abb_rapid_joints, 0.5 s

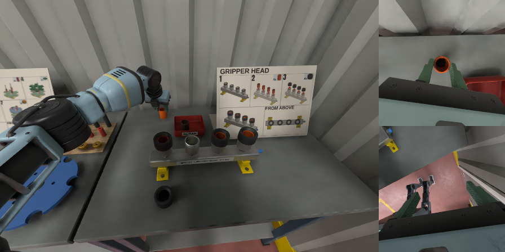R joints 35 116 25 116 -52 104 -145, 331 -397 310, 0 0 -100, 0 -100 0, 110. L joints 115 18 -85 43 76 -71 24, 760 217 54, 37 -2 -93, -5 -100 0, 37. Torso joints 386. Base. Head 7 41. Camera 205 10 446, 74 9 -66, 12 -99 0
T_ROB_R: MoveAbsJ [35.3,116.0,24.6,115.8,-51.8,104.0,-145.1], vmax, fine, tool0;
T_ROB_R: g_MoveTo 110.0;
T_ROB_L: MoveAbsJ [114.9,17.8,-84.7,43.3,75.9,-70.5,24.0], vmax, fine, tool0;
T_ROB_L: g_MoveTo 37.5;
Set_torso [385.9];
Set_base [0.0,0.0,0.0];
Set_head [6.9,41.4];

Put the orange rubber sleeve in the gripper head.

T_ROB_L: MoveAbsJ [116.4,18.5,-84.0,45.0,75.9,-72.7,24.7], vmax, fine, tool0;
T_ROB_L: g_MoveTo 26.8;
Set_base [-0.1,-0.1,0.0];
Set_head [6.8,41.5];
